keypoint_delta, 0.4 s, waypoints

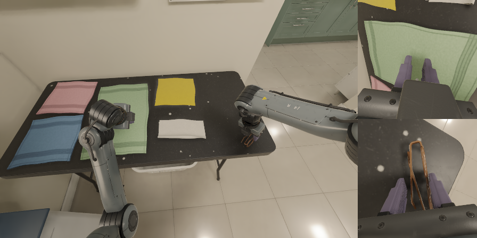R 352 620 340, 39 92 2, 62 -24 -75, 42. L -216 524 373, 1 85 53, -3 53 -85, 22. Base. Camera 651, 0 82 57, 100 0 0

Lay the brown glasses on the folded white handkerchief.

R498494500504499496497501504 B500500500
